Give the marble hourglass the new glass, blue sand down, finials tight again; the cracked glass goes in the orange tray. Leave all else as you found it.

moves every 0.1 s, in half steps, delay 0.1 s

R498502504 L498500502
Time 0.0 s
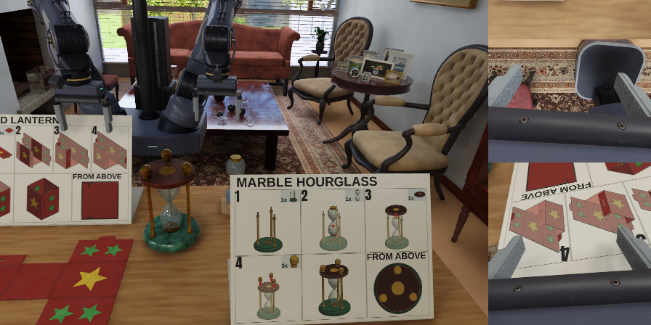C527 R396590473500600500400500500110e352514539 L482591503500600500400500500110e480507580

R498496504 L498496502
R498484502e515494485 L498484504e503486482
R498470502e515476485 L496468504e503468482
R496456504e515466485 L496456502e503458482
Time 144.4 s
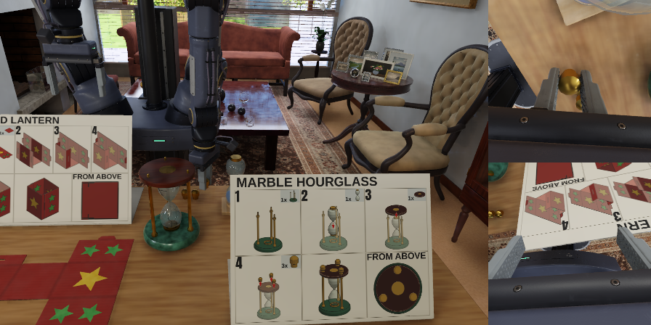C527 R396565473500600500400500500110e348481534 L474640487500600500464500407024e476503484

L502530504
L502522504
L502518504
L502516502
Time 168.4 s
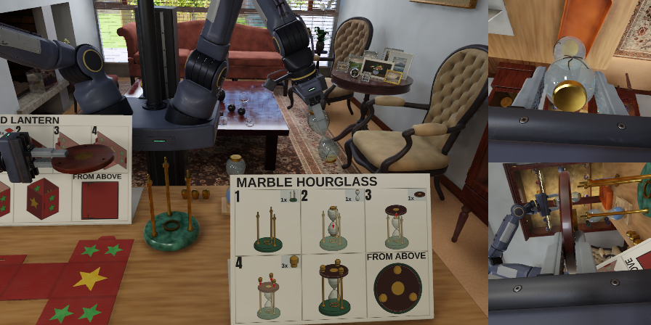C527 R399592437600500509500600500012e326528480 L554581474543590500493504600055e495482533

L575550521503514478500
L569550520503512478500
L557552516505512480500
L540556513502508486500
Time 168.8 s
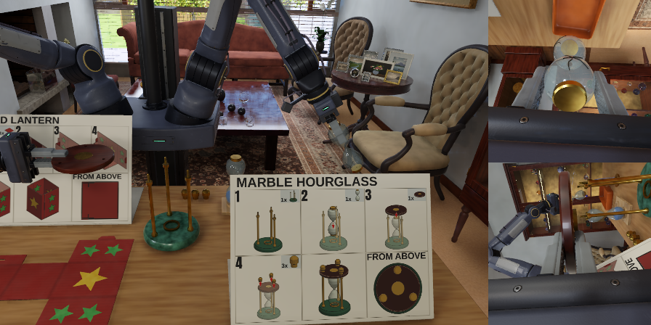C527 R399592437600500509499600500012e326528480 L568590477555583498502501600055e494486517

L526562511
L514564506
L508566504
L504570502
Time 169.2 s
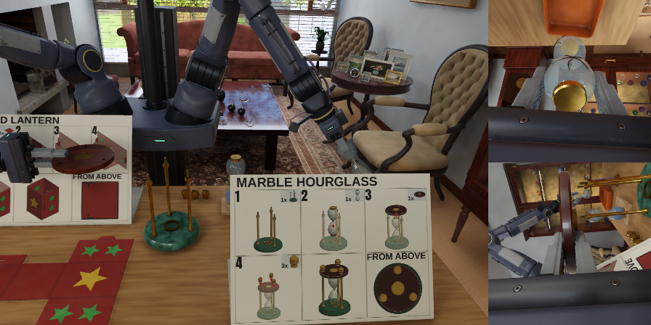C527 R399592437600500509499600500012e326528480 L577604479561579496507499600055e494496498

L504564502
L502540504
hold
hold
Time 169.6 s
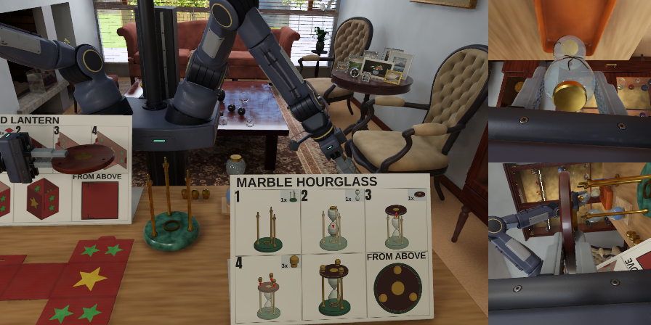C527 R399592437600500509499600500012e326528480 L578616479562579496507499600055e493509483

L498500504
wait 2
L498502502
L496502502
hold
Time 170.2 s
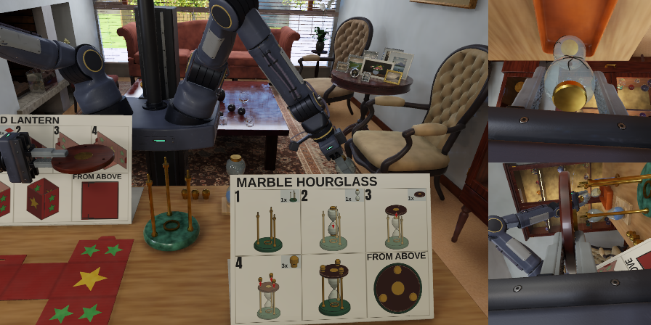C527 R399592437600500509500600500012e326528480 L578616479562579496507499600055e493509483

L498502504
hold
hold
L498512504
L498522504
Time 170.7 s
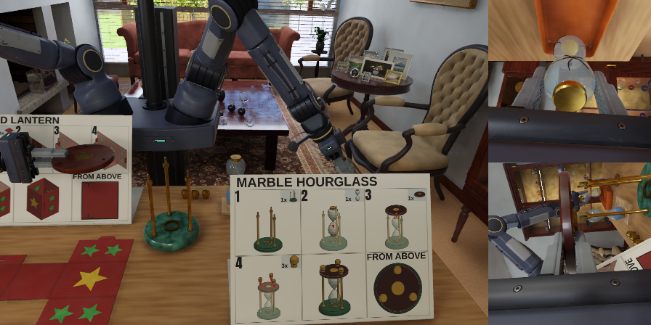C527 R399592437600500509500600500012e326528480 L578617479562579496507499600055e492509483

L498526504
L498524504
L498518504
L500512504
